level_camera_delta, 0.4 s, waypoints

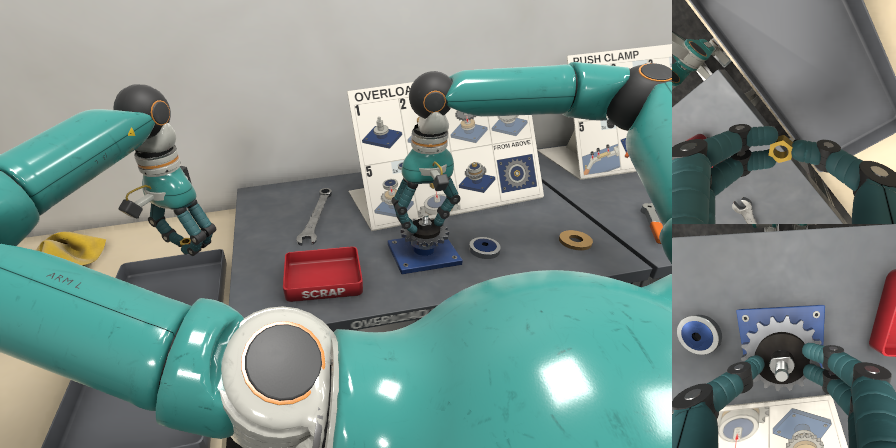R 137 434 667, 0 100 0, -99 0 -16, 37, tips 0 -28 146, 12 26 147, -12 27 147. L -280 402 577, 0 100 0, -88 0 48, 10, tips 0 14 129, 12 -13 131, -12 -13 131. Base. Camera 515, -4 54 84, 100 7 0

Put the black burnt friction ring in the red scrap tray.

R501493501500500500485t500526491i500481494m500481494 L500500500500500500490t500497499i500501499m500504498 B500500500
